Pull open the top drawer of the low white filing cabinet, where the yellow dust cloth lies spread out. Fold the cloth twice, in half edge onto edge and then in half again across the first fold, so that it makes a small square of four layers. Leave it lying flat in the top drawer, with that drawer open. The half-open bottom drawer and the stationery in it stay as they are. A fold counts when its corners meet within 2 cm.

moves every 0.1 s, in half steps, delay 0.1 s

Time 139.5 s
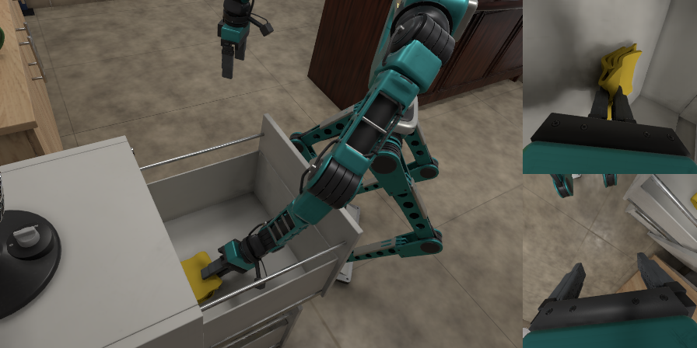C548 R497648480500600500471500404094e544581535 L487734363425563480439423484013e548629363

R502498496496502498500 L499490502501500498500
R503498493493504495500 L498482504502502494500
R502498490492506494500 L498478504501502492500
R504496486492506494500 L498474506502502490500
R505496485490508493500 L498472506503504488500
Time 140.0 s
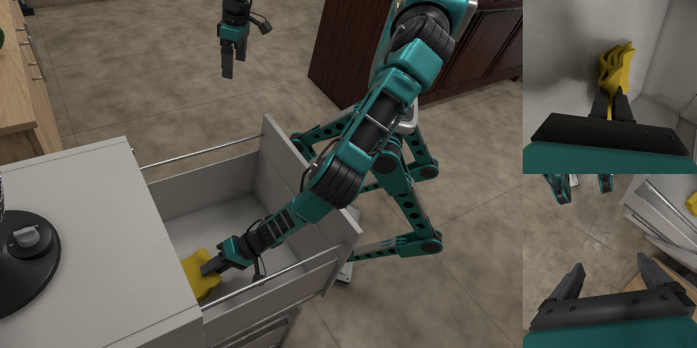C548 R497647478504600494467496406094e544582535 L487729364429568482434427483013e547623358

R505496485490508493500 L498468506503504488500
R507496483488508493500 L499466506501502487500
R507494483488510493500 L499464506502502486500
R507494483487510490500 L499462508505504485500
R506494481487510490500 L500458509505504485500
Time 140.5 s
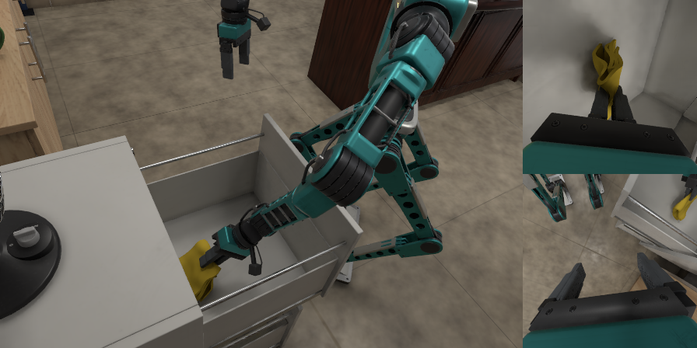C548 R499646473511598483458489410094e544585536 L486720366438577486425436483013e546611352

R506494481484510491500 L500456509503504484500
R507492479484512491500 L501456507503504484500
R509492480485512489500 L501456507502504486497
R508494477483512488500 L501454507502504486500
R508494477483512488500 L502452510502504486500
